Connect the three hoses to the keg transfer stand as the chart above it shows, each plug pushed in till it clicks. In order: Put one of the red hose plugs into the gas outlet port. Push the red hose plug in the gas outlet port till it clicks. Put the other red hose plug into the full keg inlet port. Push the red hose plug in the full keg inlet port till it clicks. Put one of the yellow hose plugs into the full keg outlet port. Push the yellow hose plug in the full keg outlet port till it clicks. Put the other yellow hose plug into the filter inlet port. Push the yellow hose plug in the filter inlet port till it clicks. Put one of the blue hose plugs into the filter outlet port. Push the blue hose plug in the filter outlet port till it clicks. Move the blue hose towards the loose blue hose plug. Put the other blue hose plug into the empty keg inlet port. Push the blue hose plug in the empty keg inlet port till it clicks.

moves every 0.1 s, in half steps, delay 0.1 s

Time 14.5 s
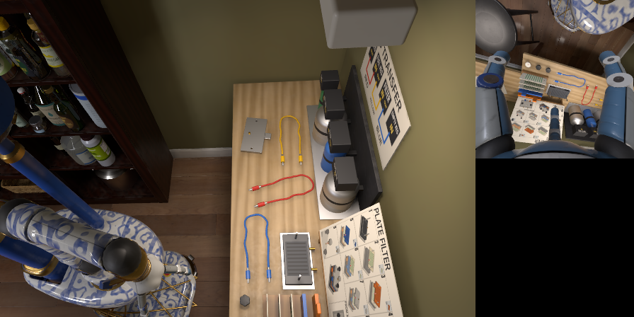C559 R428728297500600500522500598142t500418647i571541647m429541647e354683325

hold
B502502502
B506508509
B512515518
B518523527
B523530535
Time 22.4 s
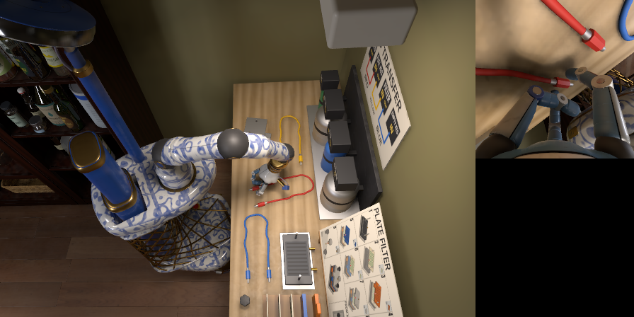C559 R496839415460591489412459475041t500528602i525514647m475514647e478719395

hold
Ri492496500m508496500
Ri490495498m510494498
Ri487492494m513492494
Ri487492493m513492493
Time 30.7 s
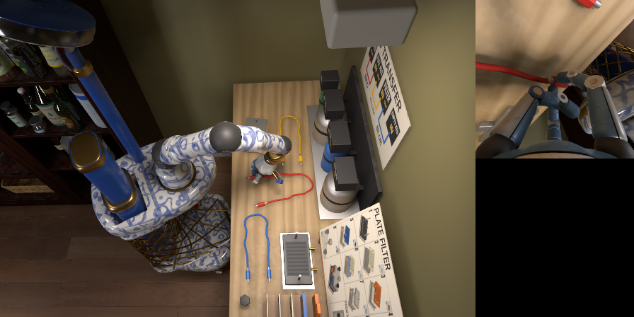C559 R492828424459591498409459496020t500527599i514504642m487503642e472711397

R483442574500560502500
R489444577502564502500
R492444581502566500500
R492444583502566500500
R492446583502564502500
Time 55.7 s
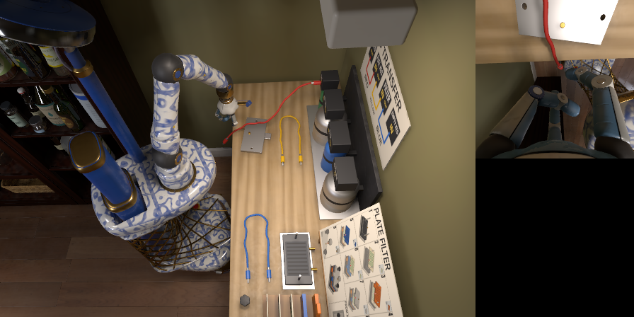C559 R465816488504600504440506420041t500528602i525514646m475514646e429690447

R463544494507546493500e445516550
R477538494505538493500e460518542
R488532497503526494500e479516532
R494524499502516496500e492512525
R498512500e499506514
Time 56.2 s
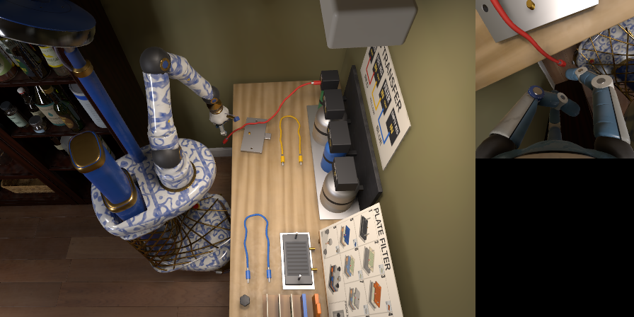C559 R458827487512599507417514447041t500528602i525514646m475514646e417693459

R500504500500502500500e500502504
Re500500498
hold
hold
R498508498502506496500
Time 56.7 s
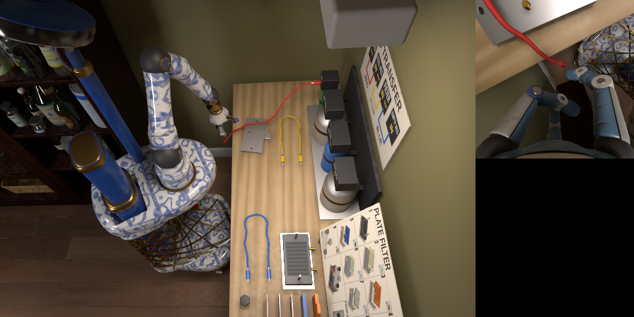C559 R458828487512599507415514449041t500528602i525514646m475514646e417694461

R496518498505514489500e488508517
R494530499506522483500e485516528
R491540495508530477500e503520530
R491548493507534473500e530526535
R493552493505534473500e552536543
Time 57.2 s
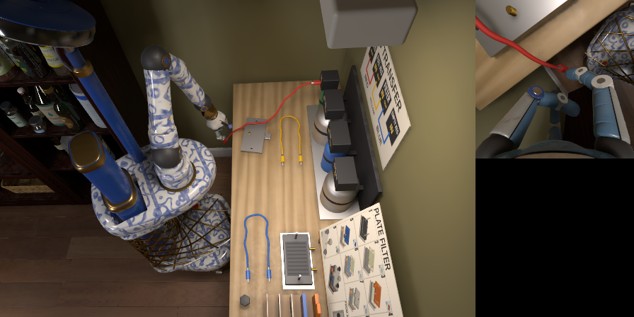C559 R456837486531595508410532470041t500528602i525514646m475514646e418699468

R500552496502524480500e588544536
R508548499501512490500e611546521
R512538503e597540509
R510528503e571532503
R504514504502500500500e538518498
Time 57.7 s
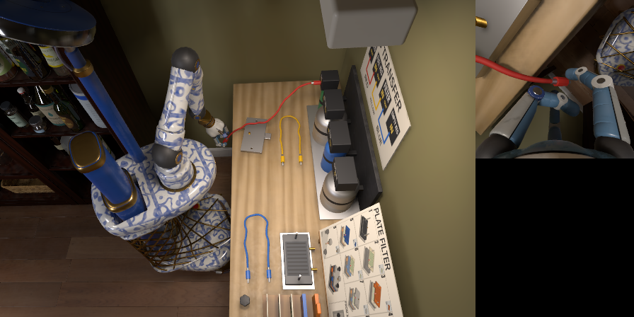C559 R458848485540591504411540481041t500528602i525514646m475514646e437709474

hold
R500500500
hold
hold
R502502500
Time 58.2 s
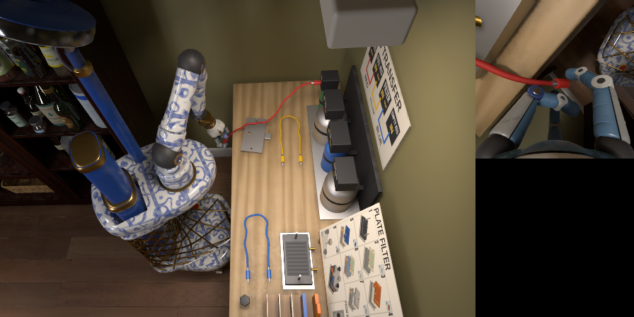C559 R459849486541591504411541481041t500528602i525514646m475514646e442711474

R502504502e514506499
R502504502
hold
hold
hold
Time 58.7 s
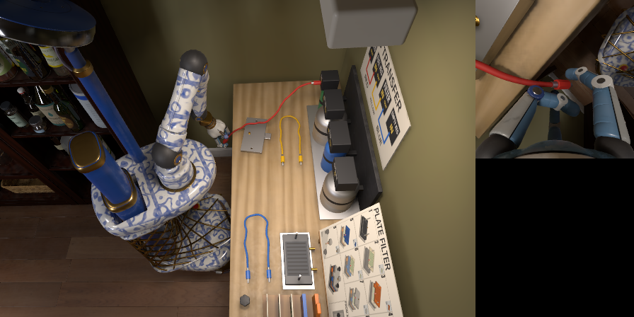C559 R459850486541591504411541481041t500528602i525514646m475514646e444712474

Ri493496501m507496500
Ri490494498m509495499
Ri487492494m514493494
Ri487493494m513493494
Ri487493493m513493493
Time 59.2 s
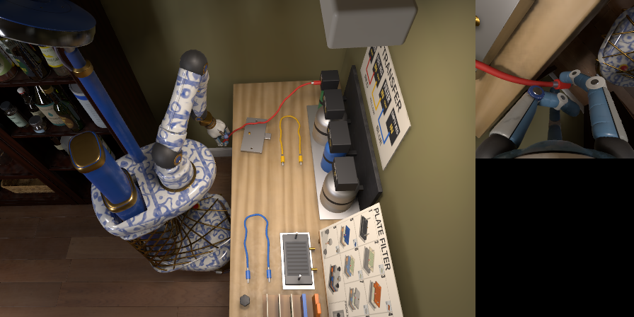C559 R459850486541591504411541481025t500528602i515507644m485508644e444712474

Ri486495492m513494492
hold
Ri487499493m514498493
hold
Rt500500499i488500495
hold
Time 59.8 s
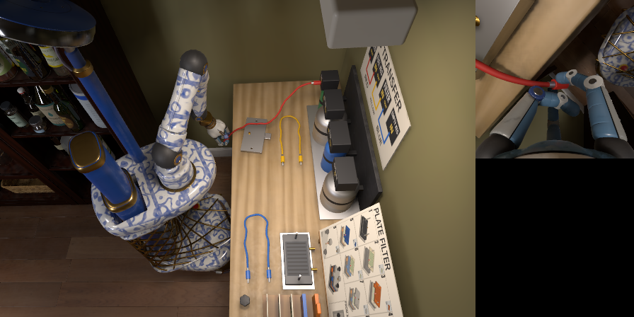C559 R459850486541591504411541481022t500528602i513503642m486504642e444712474

hold
R504486502501496506500
R510468501499494512500
R514450499496490518500
R516436498496486522500
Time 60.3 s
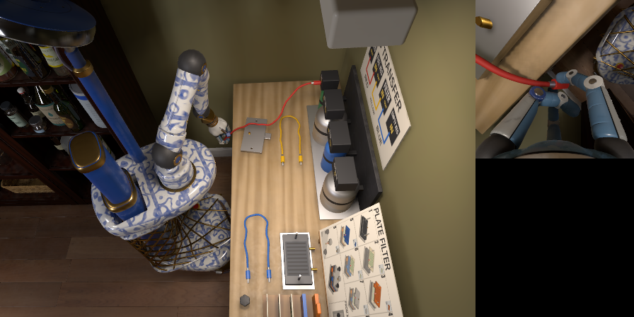C559 R461844486533594505409533477022t500528601i513503642m486504642e442705466

R518438498496482522500e491446427
R522448498498482520500e532466417
R526454496496482520500e556480410
R529452489494478521500e563488403
R536444480490468523500
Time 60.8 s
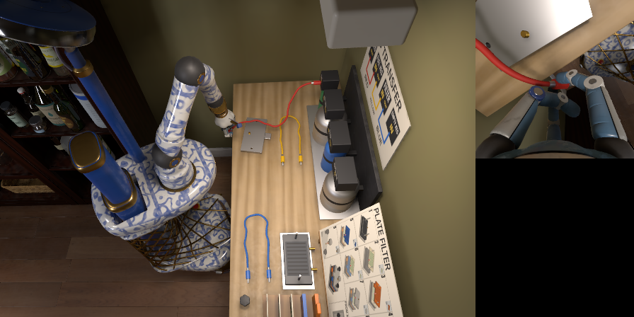C559 R465830485516599505409517462022t500528601i513504642m486504642e446696449

R545440469486460525500
R553438463484454526500
R556436458480450526500
R558434456478448526500
R560434456476450522500
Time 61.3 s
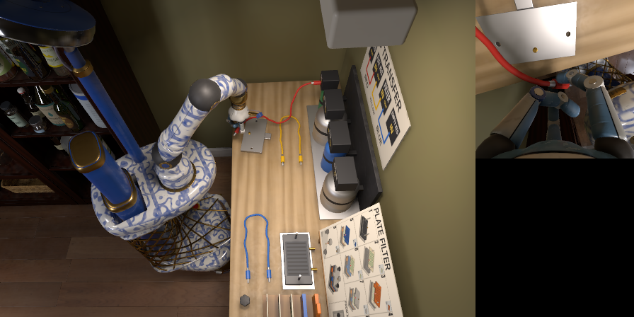C559 R478813475494600493431491429022t500528601i513504642m486505642e458696425

R566434455475452516500
R570438459477452512500
R570452471483448508500
R561468488486444503500
R551480505490440501500
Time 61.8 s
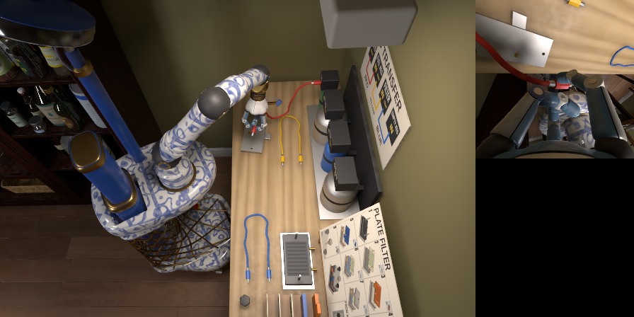C559 R496798465491596472472471409022t500528601i513504642m486505642e465701420

R544488516490436499500
R545490526492436499500
R551486533492436499500
R558484541492436497500
R561484544493436495500e509514527
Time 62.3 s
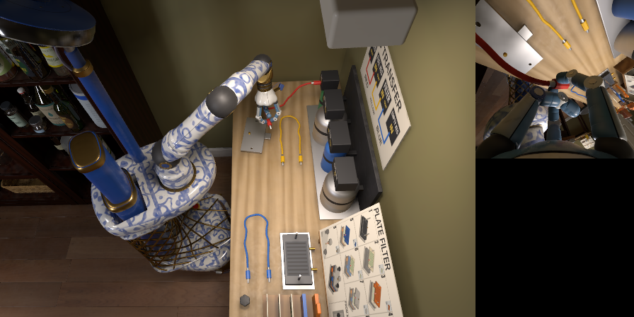C559 R510794471510593465527463411022t500528601i513504642m486505642e470706425

R563484546495434494500
R561484544495434494500
R558488541495436492500
R553490533495436492500
R549492527497434492500
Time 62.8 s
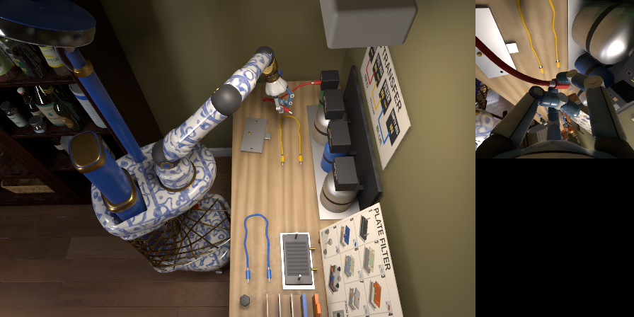C559 R528790484535590474574457449022t500528601i513504642m486505642e473710429

R548494523499436492500
R552494519499440492500
R556496515499446492500
R555496509501458494500
R555498505502472496500
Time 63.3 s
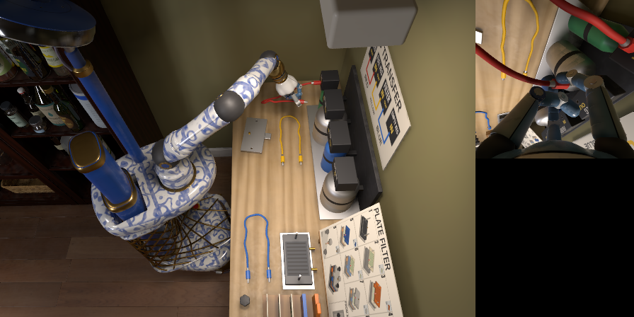C559 R541789489548588493587452489022t500528601i513504642m486505642e475711424

R546498502502484498500
R538498500502492498500
R522498498
hold
hold
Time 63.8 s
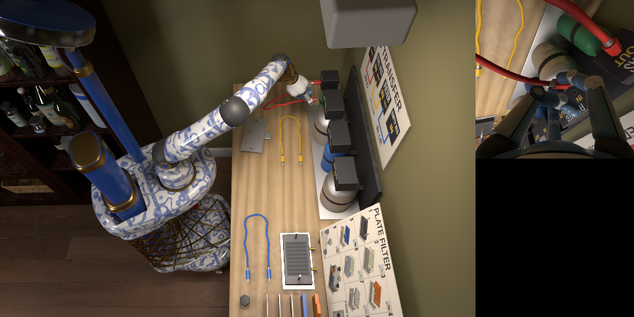C559 R551788490549587499587451499022t500528601i513504642m486505642e479715422

hold
hold
R505494491
R513490485500502500500
R517488484
R517492488
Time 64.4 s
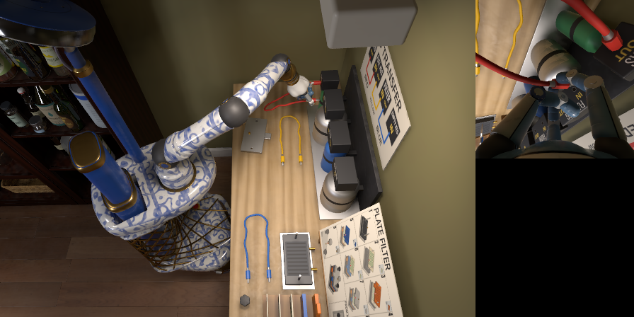C559 R552787488550587499587450498022t500528601i513504642m486505642e479715421

R515496492
R514500497
R514500499
R516500498
R516500498
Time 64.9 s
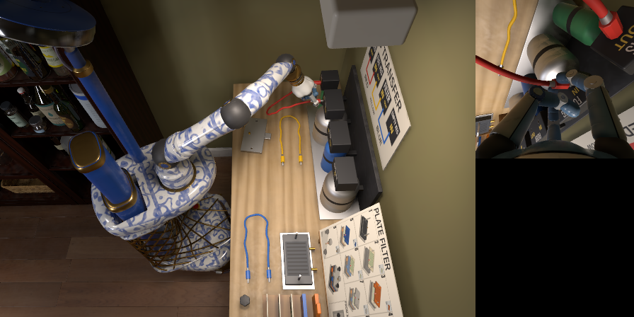C559 R557786486549587499587451498021t500528601i513503642m486504642e480717421

R518500500
hold
hold
R506502497
hold
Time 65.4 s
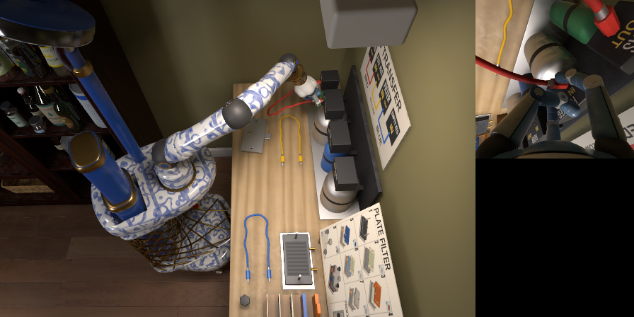C559 R559786487549587499587451498021t500528601i513501641m486502641e481718422

Rt500499498i506504499m495503499
Rt500499499i505505499m495505499
Ri505506499
Rt500500501i505506499m494505499
Rt500501501i507506502m494505502
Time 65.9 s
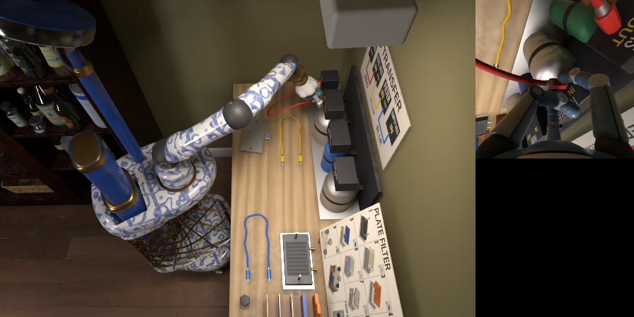C559 R560786486549587499587451498027t500527600i518505640m483506640e481718422

Rt500501502i503504504m498503504
Ri497501503m503501503
Ri495500502m504500502
Ri497500502m502501502
Ri500501503m500501503
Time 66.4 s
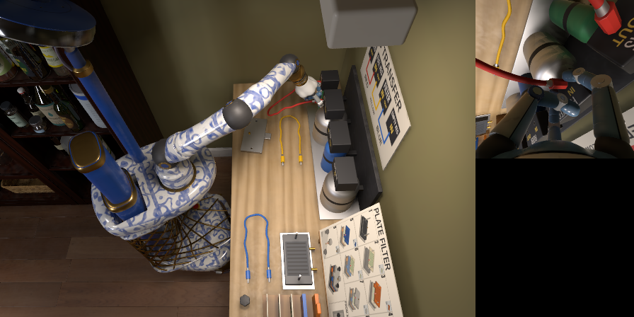C559 R560786486550587499587450498032t500529602i519510644m481510643e481718422

hold
Rm500501501
Rm500501501
R498500500
R488500501501500506500
R478498502501500510500
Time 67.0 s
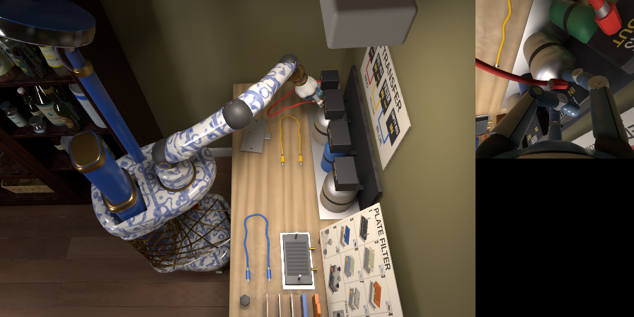C559 R558786486548588499588452498033t500529602i520511646m480512647e481718422

R474498503501498510500
R474498503499498510500
R484498502499498508500
hold
hold
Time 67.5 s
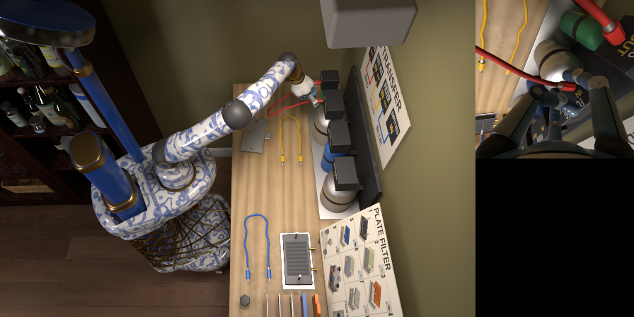C559 R553786487542591500591458499033t500528602i520511646m480512647e481718421

Ri494497501m507496500
Ri487493493m513492493
Ri487492493m513492493
Ri487493492m513492492
Ri488493492m513493492
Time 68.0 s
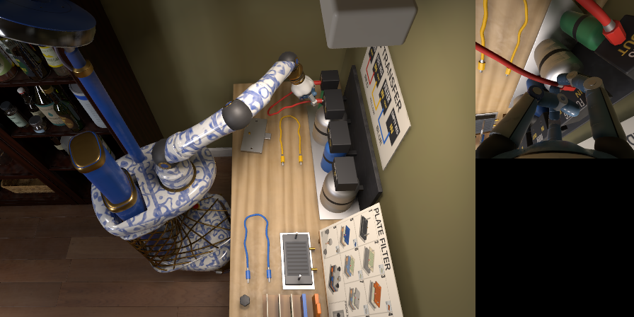C559 R554786487542591500591458499020t500528602i511506643m489506643e481718421

Ri487494492m513494492
Rm512496492
Ri488496493m512497493
Rt500499497i488497493
hold
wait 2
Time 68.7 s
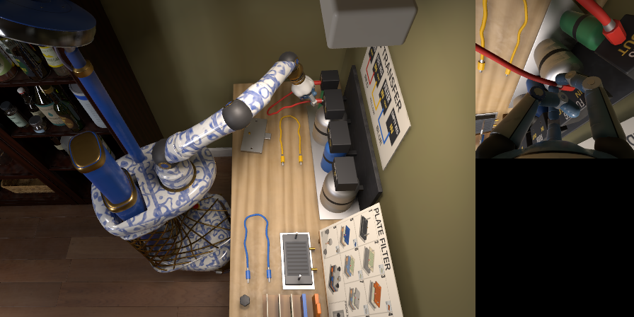C559 R554786487542591500591458499017t500528600i511504642m490504642e481718421

R506498501
R514498501
R518500500
R520500498
R522500498t500501502i489502495m512503495
R526502499i490505497m512505497
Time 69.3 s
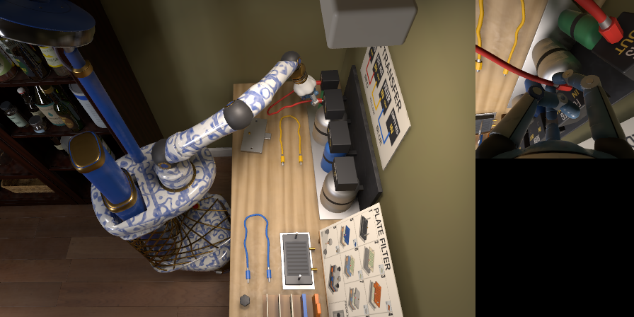C559 R556786487541591500591459499016t500527599i510498640m489497640e482720422

R528502499t500500499m511507498
R528502499i492508499m511509499
Ri489505496m513507496
Rm513508497
R506504499
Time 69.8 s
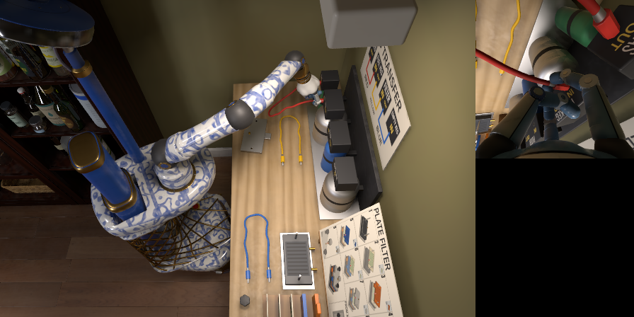C559 R559786487541591500591459499019t500528599i510494638m489492638e483722424

R494502499
R486502499
R484500500t500500502
R488500501t500501503i488500494m513502495
Ri487496492m513498493
